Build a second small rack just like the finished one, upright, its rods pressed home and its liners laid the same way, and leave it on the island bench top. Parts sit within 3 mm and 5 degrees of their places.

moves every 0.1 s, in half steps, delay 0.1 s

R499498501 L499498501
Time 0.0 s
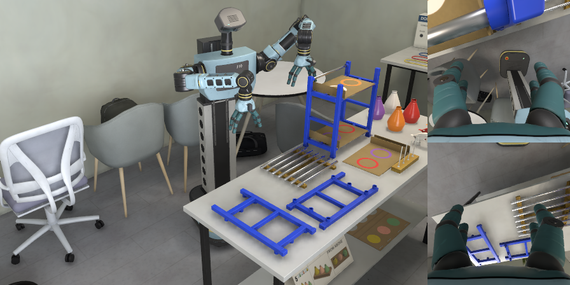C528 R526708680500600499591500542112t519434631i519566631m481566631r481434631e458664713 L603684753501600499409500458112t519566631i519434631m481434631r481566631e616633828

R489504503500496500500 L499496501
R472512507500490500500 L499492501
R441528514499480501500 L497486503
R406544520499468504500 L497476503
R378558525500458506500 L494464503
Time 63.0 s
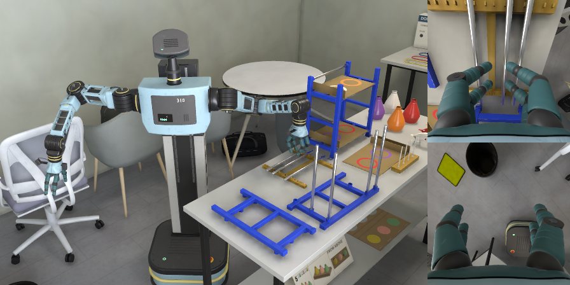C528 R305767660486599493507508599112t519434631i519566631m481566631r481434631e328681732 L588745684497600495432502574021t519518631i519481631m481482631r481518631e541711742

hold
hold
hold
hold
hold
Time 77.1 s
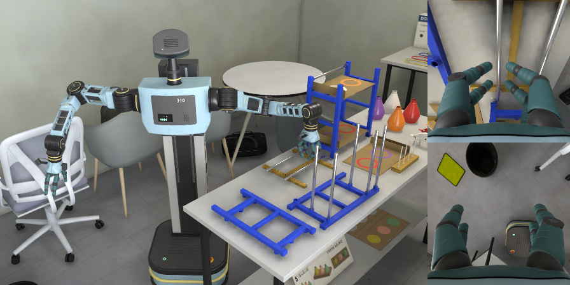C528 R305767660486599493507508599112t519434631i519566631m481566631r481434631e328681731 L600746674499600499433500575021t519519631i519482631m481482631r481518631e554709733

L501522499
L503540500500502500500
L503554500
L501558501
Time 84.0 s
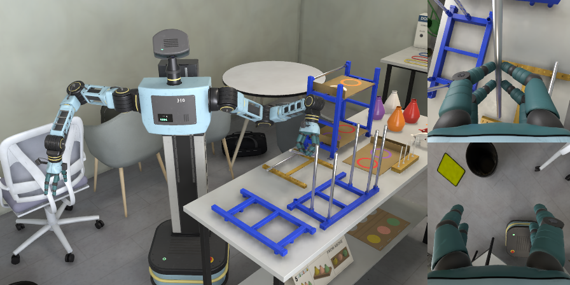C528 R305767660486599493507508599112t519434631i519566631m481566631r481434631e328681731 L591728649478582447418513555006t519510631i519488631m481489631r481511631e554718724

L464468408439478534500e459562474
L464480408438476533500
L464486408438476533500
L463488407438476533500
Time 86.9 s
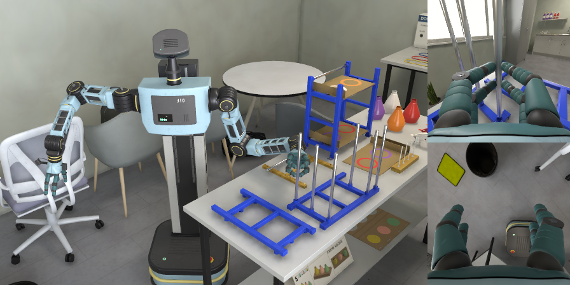C528 R305767660486599493507508599112t519434631i519566631m481566631r481434631e328681731 L574724606485498401401501515006t519510631i519488630m481489631r481511631e523746704

L500516500
L501516501
L501516501
L501500501
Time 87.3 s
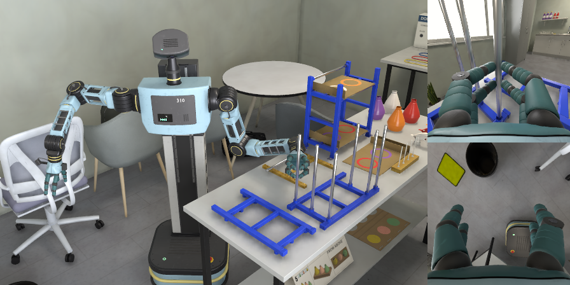C528 R305767660486599493507508599112t519434631i519566631m481566631r481434631e328681731 L574726607485498401401502515006t519510631i519488630m481489631r481511631e522746704

hold
hold
hold
hold
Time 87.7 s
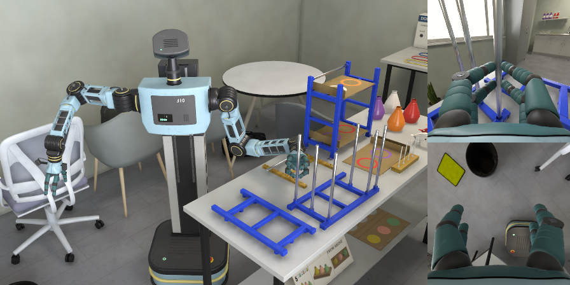C528 R305767660486599493507508599112t519434631i519566631m481566631r481434631e328681731 L574725606485498401401501515006t519510631i519488630m481489631r481511631e522746704

hold
L503498500
L503494500
L501490501
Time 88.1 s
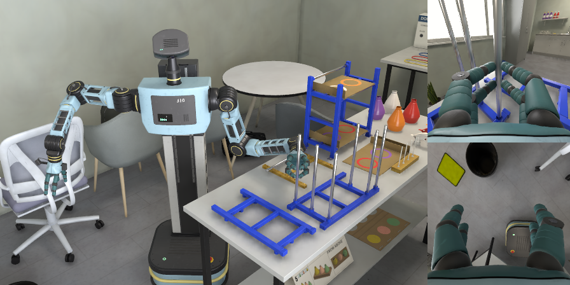C528 R305767660486599493507508599112t519434631i519566631m481566631r481434631e328681731 L574725606485498401401501515006t519510631i519488630m481489631r481511631e523746704

L501486501
L501486501
L501488501t500492497
hold
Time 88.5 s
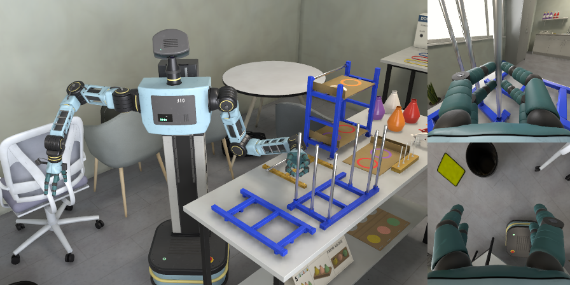C528 R305767660486599493507508599112t519434631i519566631m481566631r481434631e328681731 L574723606485498401401501515006t519510631i519488630m481489631r481511631e523746704

hold
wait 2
L500502500
L501506499501500501500
L501510499
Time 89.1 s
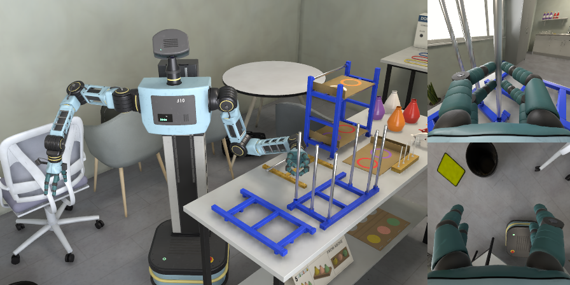C528 R305767660486599493507508599112t519434631i519566631m481566631r481434631e328681731 L574723607485498401401501515006t519511631i519488630m481489631r481511631e524746704

L503512500
L501514501
L501514501
L500514500
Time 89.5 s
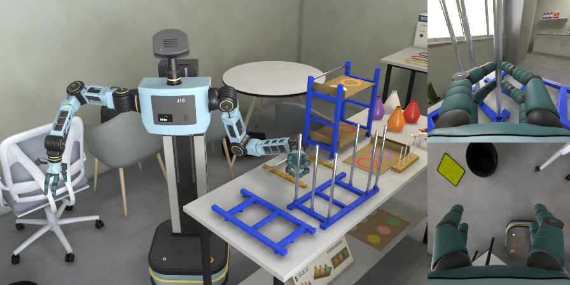C528 R305767660486599493507508599112t519434631i519566631m481566631r481434631e328681731 L574725606485499401401501515006t519511631i519488630m481489631r481511631e523746704

L500514500
L500518500
L503500500
hold
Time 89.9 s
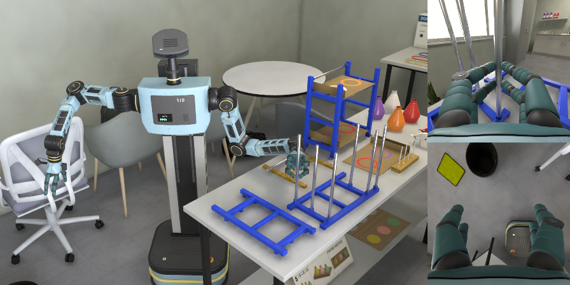C528 R305767660486599493507508599112t519434631i519566631m481566631r481434631e328681731 L574726607485498401401501515006t519511631i519489630m481489631r481511631e523746704

hold
hold
hold
hold
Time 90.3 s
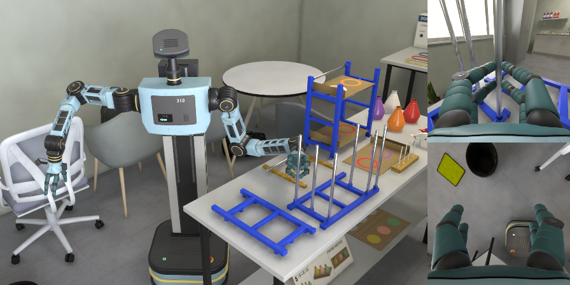C528 R305767660486599493507508599112t519434631i519566631m481566631r481434631e328681731 L574725606485499401401501515006t519511631i519489630m481489631r481511631e523746704

L500498500
L500496500
L500490500
L501486501
L501486501
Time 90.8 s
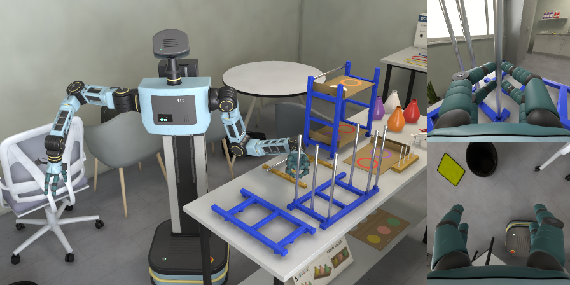C528 R305767660486599493507508599112t519434631i519566631m481566631r481434631e328681731 L574725606485499401401501515006t519511631i519489630m481489631r481511631e523746704

L501490501
L501494501
hold
hold
